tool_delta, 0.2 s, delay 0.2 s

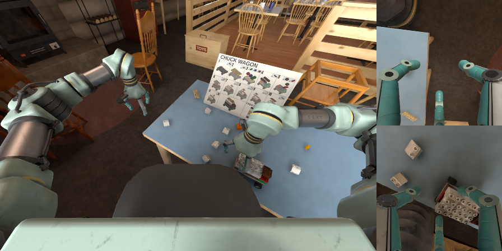R 206 488 220, 0 100 0, 86 0 -51, 84, tips 0 -50 147, 43 25 146, -43 25 146. L -251 467 490, 0 100 1, -100 0 -8, 87, tips 0 52 146, 45 -26 146, -45 -26 146. Base. Head 0 52. Camera 1297, 0 79 62, 100 0 0

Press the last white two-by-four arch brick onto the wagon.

R500500486500500500501t500499500i500500500m500500500 L500500500500500500501t500500500i500500500m501500500 B500500500 E501500
